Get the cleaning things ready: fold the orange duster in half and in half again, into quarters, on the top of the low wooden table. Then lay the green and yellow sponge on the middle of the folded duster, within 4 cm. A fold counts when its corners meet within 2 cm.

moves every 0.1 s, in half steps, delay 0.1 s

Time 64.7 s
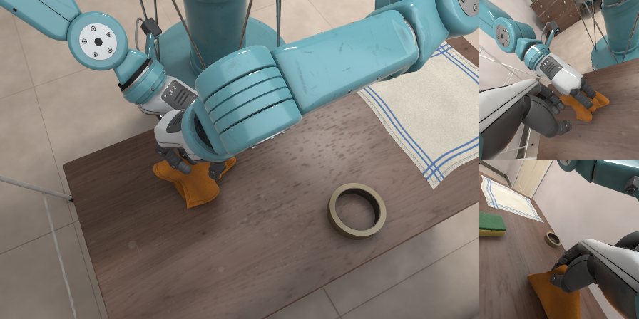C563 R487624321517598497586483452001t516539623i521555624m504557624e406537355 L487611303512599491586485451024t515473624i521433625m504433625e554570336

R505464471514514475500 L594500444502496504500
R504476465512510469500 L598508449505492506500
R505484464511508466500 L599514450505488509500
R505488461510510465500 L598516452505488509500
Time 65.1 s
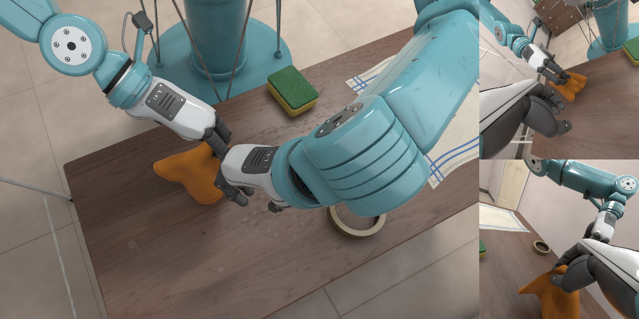C563 R489617316534594504577474441001t515540623i521555624m504557624e403536356 L507611291509599493588489454024t515473624i521433625m504433625e562565337

R509490459508510466500 L598518452505488509500
R507492458508510466500e511556516 L593516455505488509500
R509492459508508466500t501507498e519558517 L577514463505490506500
R506494459508508466500e529558518 L555510474502492504500
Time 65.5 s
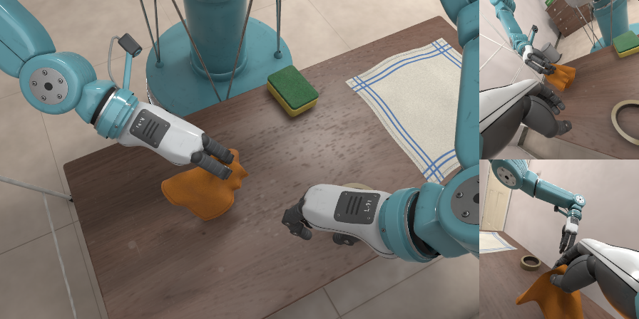C563 R491613307557582507565461434001t515540623i521555624m504557624e404546358 L528615281502600498592498462024t515473624i521433625m504433625e566562336

R508494461510510467500e542554517 L528506486502496501500
R507494465508508471500e551544516
R504496478505506481500 L500500500
L500500500
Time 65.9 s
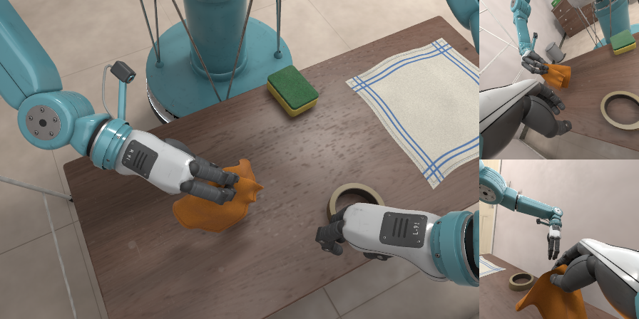C563 R493611299575566509550452428001t515540623i521556624m504557624e412556362 L535616278500600500594501465024t515473624i521433625m504433625e564560334

hold
hold
hold
hold
